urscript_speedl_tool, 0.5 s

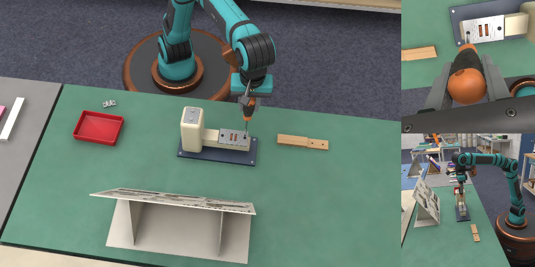R 119 1044 783, -1 100 0, -100 -1 7, 33. Camera 1295, -2 83 55, 100 2 0

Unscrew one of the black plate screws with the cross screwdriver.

speedl(in_tool([-0.001, 0.004, -0.001, 0.01, 0.00, 1.95]), a=5)
rq_move(200)
